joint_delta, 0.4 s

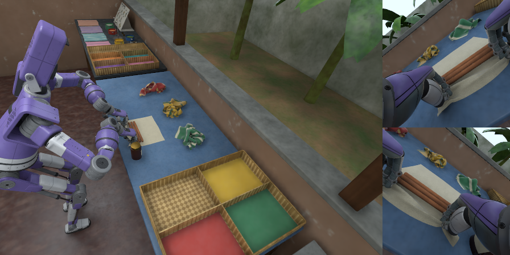R joints 77 41 -71 122 20 -85 73, 483 -96 16, 3 0 -100, 100 -1 3, 0, tips 16 46 122, 24 54 125, 4 53 124, -12 49 122. L joints 92 42 -90 122 21 -81 86, 482 85 15, 7 0 -100, -100 1 -7, 0, tips 15 -51 120, 24 -53 124, 4 -51 123, -13 -50 122. Torso joints 374. Base. Camera 285 -1080 1025, 41 63 -66, 88 -46 11

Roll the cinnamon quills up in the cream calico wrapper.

R531498506490543496491500t503523488i496484493m501493497r500501500 L530496518484567501474500t504484491i496515493m501506497r500501500 B500500500
